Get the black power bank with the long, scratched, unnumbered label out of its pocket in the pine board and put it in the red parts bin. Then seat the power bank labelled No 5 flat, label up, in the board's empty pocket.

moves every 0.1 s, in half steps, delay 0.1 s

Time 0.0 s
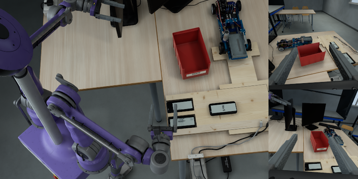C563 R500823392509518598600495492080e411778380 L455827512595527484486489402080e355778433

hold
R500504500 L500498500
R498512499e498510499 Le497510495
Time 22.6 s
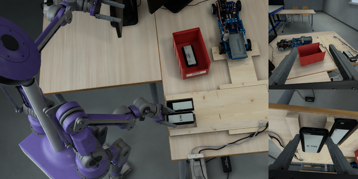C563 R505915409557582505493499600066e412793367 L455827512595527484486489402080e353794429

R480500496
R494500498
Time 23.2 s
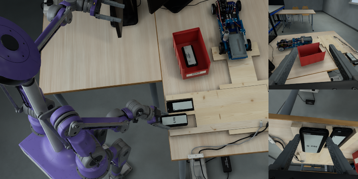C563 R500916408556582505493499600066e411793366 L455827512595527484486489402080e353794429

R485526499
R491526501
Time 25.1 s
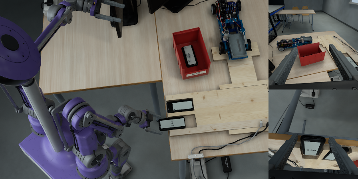C563 R487927408557582505492500600080e420794373 L455827512595527484486489402080e353794429

R480500498499500502460
R490500499499500502460
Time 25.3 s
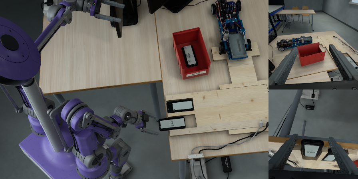C563 R484927407557582505492500600072e419794372 L455827512595527484486489402080e353794429

R497500501500500500466
R506500502
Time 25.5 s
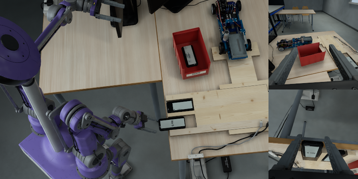C563 R483927407557582504492500600043e419794372 L455827512595527484486489402080e353794429

R516500501
R527500500
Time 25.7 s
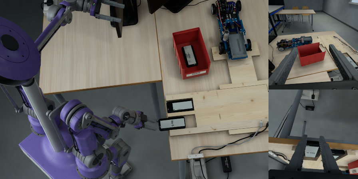C563 R484927407557582504492500600030e420794373 L455827512595527484486489402080e353794429

R537500502
R541500503
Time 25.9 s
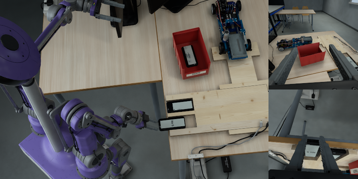C563 R487927407557582504492500600030e421794374 L455827512595527484486489402080e353794429

R541500503
R539500502
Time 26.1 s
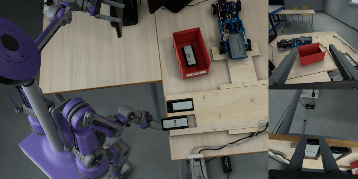C563 R492927408557582504492500600030e422795375 L455827512595527484486489402080e353794429

R531500502
R522500503
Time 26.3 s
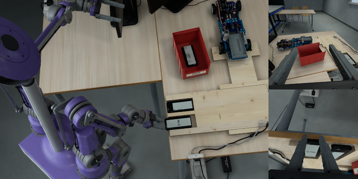C563 R496927408557582504492500600030e424795376 L455827512595527484486489402080e353794429

R516500501
R515500501
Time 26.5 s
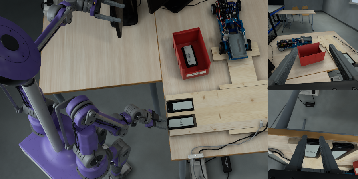C563 R498927408557582504492500600030e425795377 L455827512595527484486489402080e353794429

hold
hold
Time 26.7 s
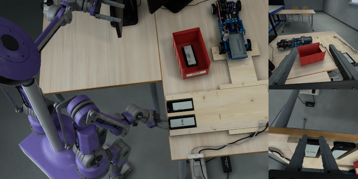C563 R499927408557582504492500600030e425796377 L455827512595527484486489402080e353794429

hold
R485494499
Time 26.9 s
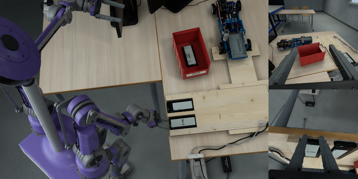C563 R499927408557582504492500600030e425796377 L455827512595527484486489402080e353794429

R471486499500500500540
R459466497500500500540
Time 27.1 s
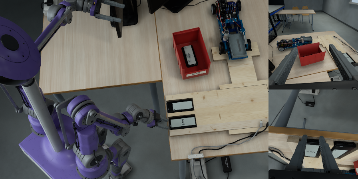C563 R497926408557582504492500600030e422795375 L455827512595527484486489402080e353794429

R451444497500500500540
R453432495500500500540
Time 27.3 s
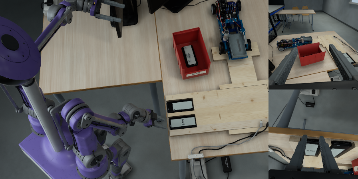C563 R493921408557582504492500600039e411793365 L455827512595527484486489402080e353794429

R461430496500500500534
R473444498
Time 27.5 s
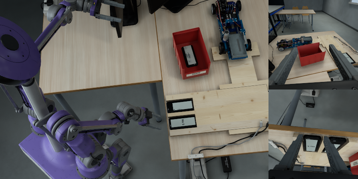C563 R488914408556582504493500600067e399795352 L455827512595526484486489402080e353794429

R484464499
R494482500
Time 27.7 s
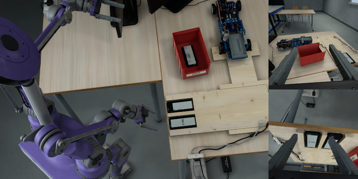C563 R485908407556583504493500600080e394796345 L455827512595526484486489402080e353794429

hold
hold
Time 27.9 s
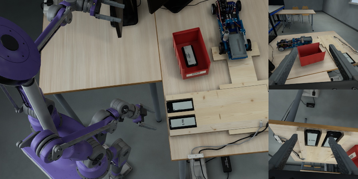C563 R485907407556582504492500600080e393797344 L455827512595527484486489402080e353794429

hold
hold
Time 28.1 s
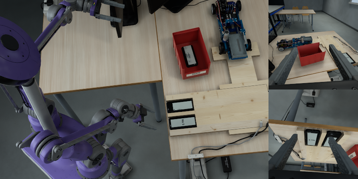C563 R485907407557582504492500600080e393797344 L455827512595527484486489402080e353794429

hold
hold
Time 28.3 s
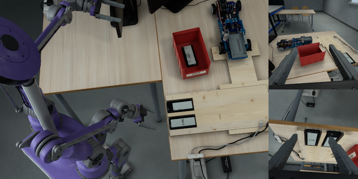C563 R485907407557582504492500600080e393797344 L455827512595527484486489402080e353794429

hold
hold
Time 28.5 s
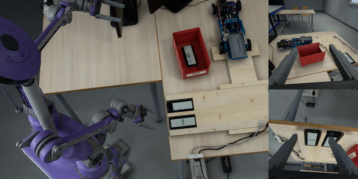C563 R485907407557582504492500600080e393797344 L455827512595527484486489402080e353794429

hold
hold
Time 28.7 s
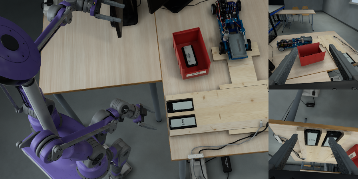C563 R485907407557582504492500600080e394797344 L455827512595527484486489402080e353794429

done
